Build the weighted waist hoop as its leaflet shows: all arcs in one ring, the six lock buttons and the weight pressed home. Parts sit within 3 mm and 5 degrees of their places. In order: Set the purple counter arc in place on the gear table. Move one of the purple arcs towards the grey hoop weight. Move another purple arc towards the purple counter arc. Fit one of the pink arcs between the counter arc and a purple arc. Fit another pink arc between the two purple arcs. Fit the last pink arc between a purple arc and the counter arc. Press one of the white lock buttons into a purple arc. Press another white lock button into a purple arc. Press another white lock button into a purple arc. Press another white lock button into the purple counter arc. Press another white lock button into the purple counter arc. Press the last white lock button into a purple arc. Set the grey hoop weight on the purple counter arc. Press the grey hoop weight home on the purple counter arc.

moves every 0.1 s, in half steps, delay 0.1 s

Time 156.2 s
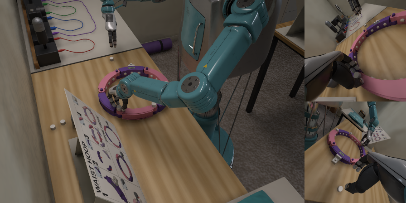C545 R451692554500600502510502400052t515513625i521580625m504581626e508652608 L465709457501600500571500430030t515476625i522432626m504431626e531633395

hold
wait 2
R493516504500506500500t500506500i500495500m500494500 L498484501
R485534507500510500500 L500464500
R480554511500516500500t500506500i500495500 L508444497500502500500
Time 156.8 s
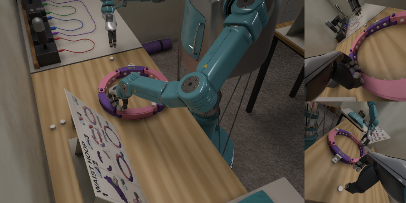C545 R450693554500600502508502400051t515514625i521580625m504580626e508652608 L465708457501600500571500430032t515477624i522430626m504429626e531633395

R478570511500518500500t500505500i500495500m500495500 L518438492500504500500
R484580508500514500500t500504500i500496500 L541452482500506500500
R491578503501510502500t500506499i500496499m500497499 L565476474499508498500
R496564499t500501500i500498500 L577490471499510498500
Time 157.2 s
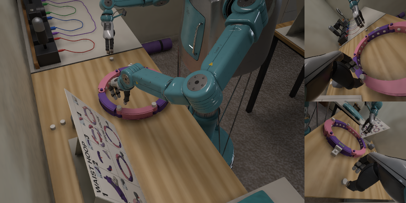C545 R446707556501600501497501400037t515521625i521573625m504573626e509655604 L469697455500600500569500428032t515477624i522430626m504429626e535628389

R499548498 L577492471500510500500
R500532500t500499500 L577492471502510499500
R500520500500500500500 L575494471501508497500
R500510500 L564496477499508498500e549476475
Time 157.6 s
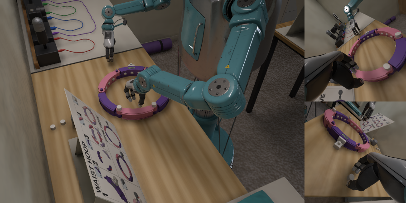C545 R445718556500600502495502400034t515522624i521571625m504571625e510658601 L485695449500600500564500423032t515477624i522430626m504429626e548624381

R500504500 L547496482500506500500
L530498488500504500500
L521500493
hold
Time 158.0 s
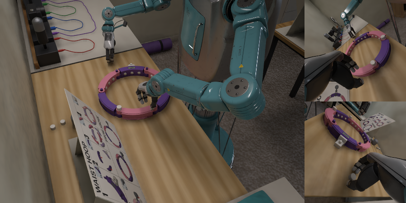C545 R446719556500600501495501400033t515522624i521571625m504571625e510659600 L496694445500600500561500421032t515477624i522430626m504429626e557620377

hold
L500500500
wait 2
R499500503t500505500i500494500m500495500
R499500504t500511500i500490500m500490500
